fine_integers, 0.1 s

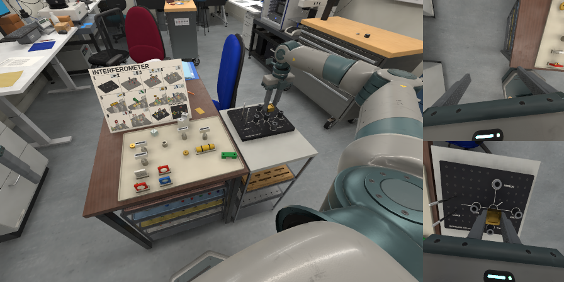R 564 -638 838, 0 0 -100, -26 -96 0, 36. L 562 329 937, 0 0 -100, -1 -100 0, 128. Camera 123 -41 1338, 58 -34 -74, -50 -86 0
56449,-63800,83771,31105,-4178,-13,3576,56155,32949,93727,-31404,92,1,12800

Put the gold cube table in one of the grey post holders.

56369,-63775,83321,31100,-4178,-6,2546,56132,32945,93744,-31411,93,-2,12800
